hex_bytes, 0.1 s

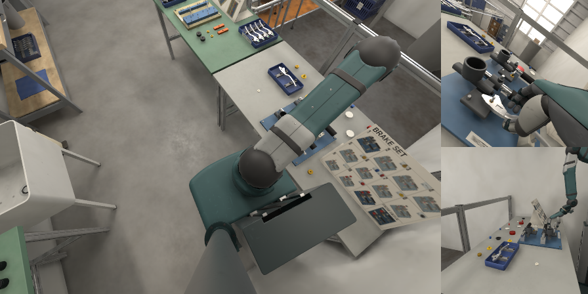R 391 847 401, -5 99 12, 85 -2 53, 23, tips 15 28 125, 24 66 125, 7 66 125. Base. Head -25 68. Camera 928, 0 93 37, 100 0 0

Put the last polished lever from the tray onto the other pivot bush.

7FB85F74A7FD7DA7E1C3D800800800800800800800800800800800800800800
